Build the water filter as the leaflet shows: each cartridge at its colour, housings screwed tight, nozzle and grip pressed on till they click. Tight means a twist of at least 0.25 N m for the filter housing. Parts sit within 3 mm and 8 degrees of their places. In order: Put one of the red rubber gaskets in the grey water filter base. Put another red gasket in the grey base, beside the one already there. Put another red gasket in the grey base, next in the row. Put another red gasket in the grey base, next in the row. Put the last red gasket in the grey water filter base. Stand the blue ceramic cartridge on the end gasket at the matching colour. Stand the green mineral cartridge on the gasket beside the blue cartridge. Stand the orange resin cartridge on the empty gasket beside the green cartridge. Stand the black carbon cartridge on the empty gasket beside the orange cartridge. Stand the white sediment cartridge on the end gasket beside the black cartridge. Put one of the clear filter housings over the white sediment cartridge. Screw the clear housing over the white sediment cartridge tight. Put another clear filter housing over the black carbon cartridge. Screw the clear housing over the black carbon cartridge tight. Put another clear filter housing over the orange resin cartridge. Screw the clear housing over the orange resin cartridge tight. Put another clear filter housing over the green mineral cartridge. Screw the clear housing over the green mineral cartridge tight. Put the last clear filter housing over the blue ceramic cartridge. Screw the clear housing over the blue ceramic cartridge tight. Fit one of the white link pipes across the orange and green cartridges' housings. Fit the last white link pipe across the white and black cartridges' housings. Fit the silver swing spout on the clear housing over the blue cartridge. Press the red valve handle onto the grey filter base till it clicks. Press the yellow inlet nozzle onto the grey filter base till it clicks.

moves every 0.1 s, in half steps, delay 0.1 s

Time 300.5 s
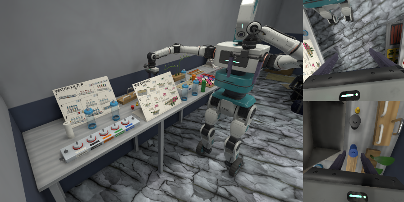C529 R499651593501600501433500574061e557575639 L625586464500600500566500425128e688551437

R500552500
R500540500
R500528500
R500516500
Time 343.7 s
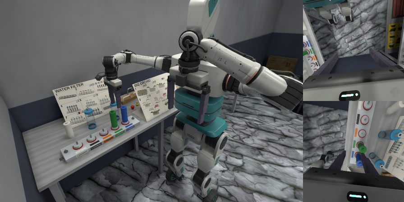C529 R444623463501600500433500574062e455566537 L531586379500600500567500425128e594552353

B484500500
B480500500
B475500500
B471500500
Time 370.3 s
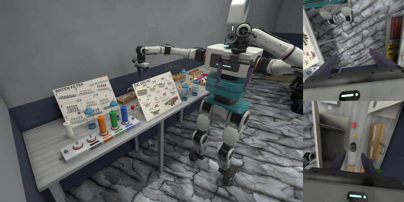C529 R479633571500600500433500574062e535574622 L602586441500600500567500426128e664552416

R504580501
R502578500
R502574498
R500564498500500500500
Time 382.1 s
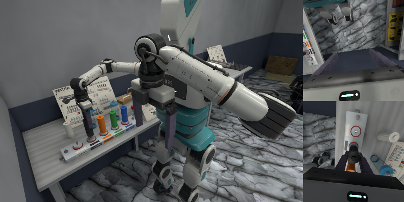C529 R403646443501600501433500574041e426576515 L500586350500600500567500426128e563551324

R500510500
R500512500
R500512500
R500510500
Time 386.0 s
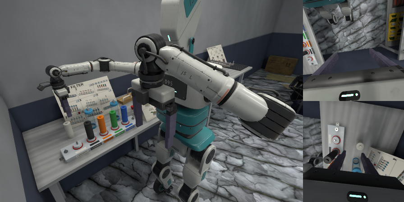C529 R366633456502600500433501574062e422572505 L500586350500600500567500426128e563551324

R461562511
R481574506
R492576503
R496572500
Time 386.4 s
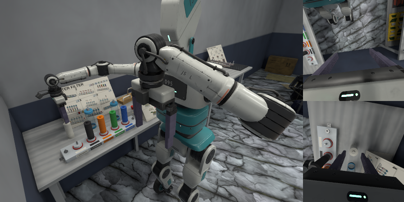C529 R361649458502600501433501574062e421578502 L500586350500600500567500426128e563551324

R498564500e500516496
R500552500
R500538500
R500528500
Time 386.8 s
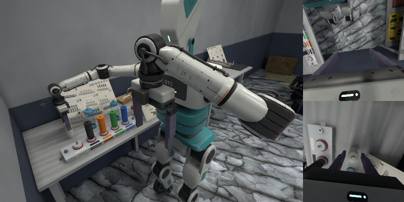C529 R361661458501600501433500574062e421581500 L500586350500600500567500426128e562552324

R500514500
hold
R500500500
hold
R500500500500500500460
R500500500500500500460
R500500500500500500460
hold
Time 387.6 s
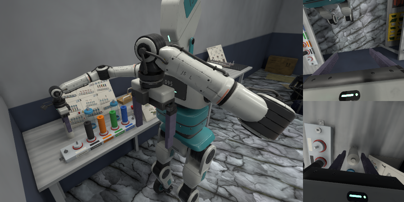C529 R361663458501600501433500574062e421582500 L500586350500600500567500426128e562552324

hold
R500500500500500500460
hold
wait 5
R500480500
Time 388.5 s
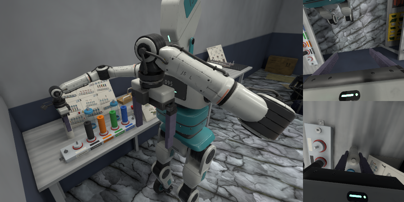C529 R361663458501600501433500574041e421582500 L500586350500600500567500426128e562552324

R500458498
R500442498
R502432498
R504422498
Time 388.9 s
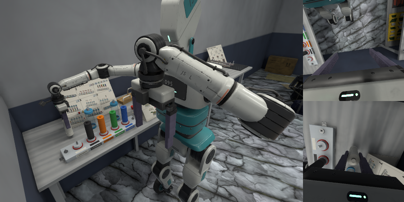C529 R361653457501600500433500574041e421578502 L500586350500600500567500426128e562552324

R509416491
R525428471
R542446452
R553470441
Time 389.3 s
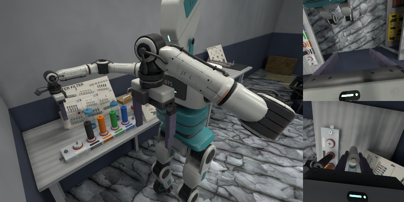C529 R365636453501600500433500574041e422573502 L500586350500600500567500426128e562552324

R556488435
R560498432
R560500432
R557506437e498496480
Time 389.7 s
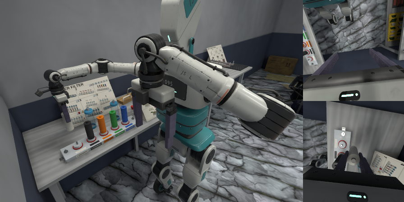C529 R377634438500600501433500574041e421572499 L500586350500600500567500426128e562552324

R548514446
R530530464
R514542484
R503538496
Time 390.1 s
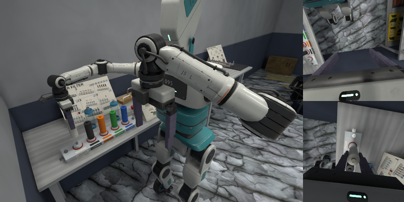C529 R386639428501600501433500574041e420574495 L500586350500600500567500426128e563551324

R502530500
R500516500
hold
hold
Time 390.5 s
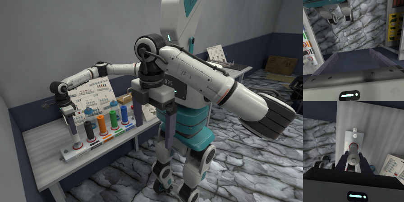C529 R386644428501600501433500574041e420575495 L500586350500600500567500426128e563551324

hold
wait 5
R500504498
R500510498
R500512500
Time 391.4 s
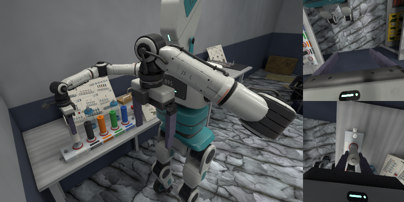C529 R386645428501600500433500574041e420576495 L500586350500600500567500426128e563551324

R500512500
R500512500
R500510500
R500510500
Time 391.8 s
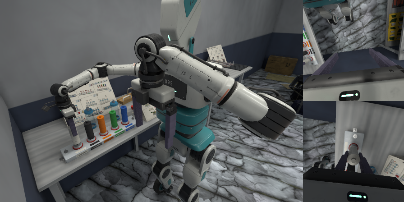C529 R386647428501600501433500574041e420577495 L500586350500600500567500426128e563551324

R500512498
R500512498
R500510500
R500510500
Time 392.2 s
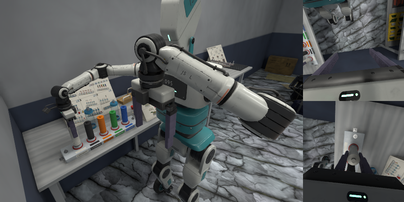C529 R386650428501600501433500574041e420578495 L500586350500600500567500426128e563551324

R500510500
R500506500
hold
hold
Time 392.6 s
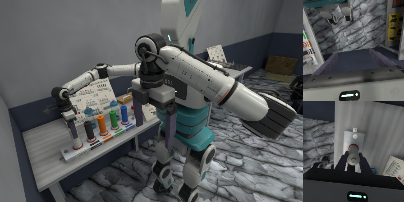C529 R386651428501600501433500574041e420578495 L500586350500600500567500426128e563551324

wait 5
R500506500500500500535
hold
hold
hold
R500506502
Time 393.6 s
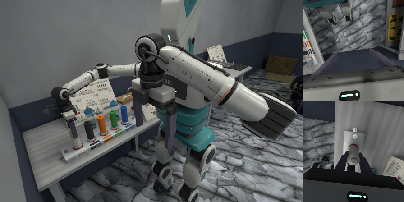C529 R386651428501600501433500574056e420578494 L500586350500600500567500426128e563551324

hold
hold
hold
hold
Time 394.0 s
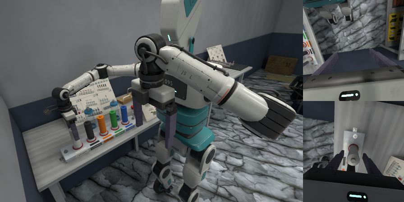C529 R386652428501600501433500574076e420578495 L500586350500600500567500426128e563551324

hold
R500480500
R500460500
R500444500
R500434500
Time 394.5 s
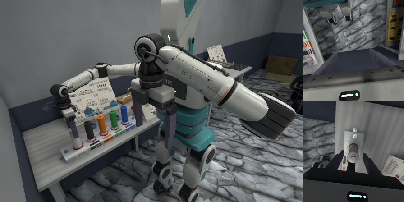C529 R386644428501600501433500574076e420576495 L500586350500600500567500426128e563551324

R501426506
R500424518
R500444546
R501470574
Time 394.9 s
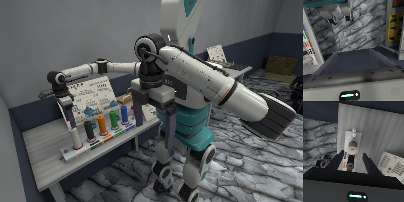C529 R386629433500600501433500574076e421571499 L500586350500600500567500426128e563551324

R503488588
R503496590
R503500588
R501500589
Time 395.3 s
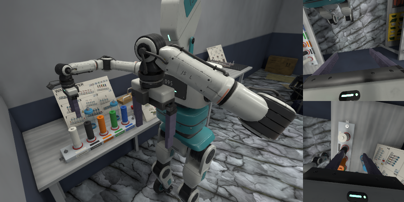C529 R387627453500600500433500574076e426571516 L500586350500600500567500426128e563551324

R501502591
R503502590
R504500584
R504502578
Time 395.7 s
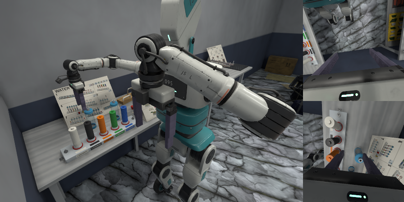C529 R387627472500600500433500574076e434573531 L500586350500600500567500426128e563551324

R502510566
R502518550
R501524528
R499526510
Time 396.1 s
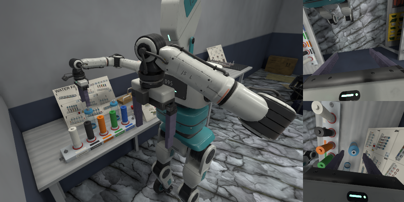C529 R388631484501600500433500574076e440574538 L500586350500600500567500426128e563551324

R498516500500500500500
hold
R502500500
hold
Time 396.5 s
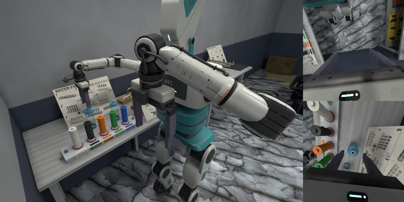C529 R388633484501600500433500574076e440574538 L500586350500600500567500426128e563551324

R500500500
hold
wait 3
R500516498
R502532498
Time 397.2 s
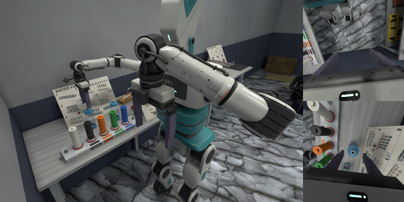C529 R388634484501600500433500574076e440574538 L500586350500600500567500426128e563551324

R502540500
R500544500
R500544500
R500538500
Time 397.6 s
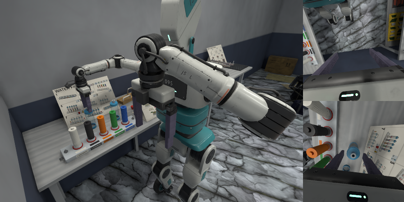C529 R388644483501600501433500574076e440575538 L500586350500600500567500426128e563551324

R500530500
R500522500
R500512500
R500504500
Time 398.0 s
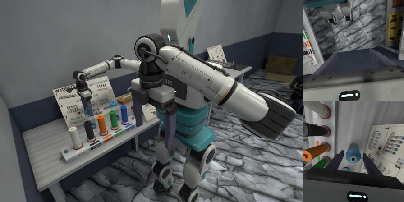C529 R388649483501600501433500574076e440575538 L500586350500600500567500426128e563551324

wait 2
R500500500500500500460
R500500500500500500460
R500500500500500500460
hold
R500500500500500500460
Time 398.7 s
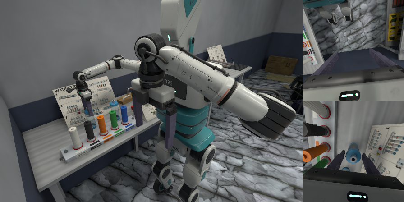C529 R388649483501600500433500574056e440575538 L500586350500600500567500426128e563551324

R500500500500500500490
R500500500500500500490
R500500500500500500490
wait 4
R500480500
R500460500
R500442500
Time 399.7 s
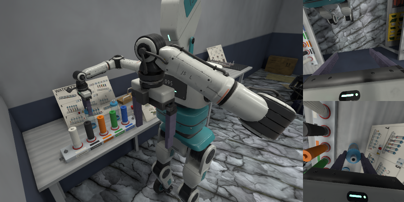C529 R388646483501600500433500574056e440575538 L500586350500600500567500426128e563551324

R500432500
R498422500
R498414500
R500412500
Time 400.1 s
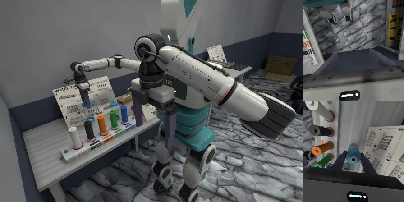C529 R388630484501600500433500574056e439574537 L500586350500600500567500426128e563551324

R500412498
R499412488
R499418476e476476467 Le500502500
R500434454
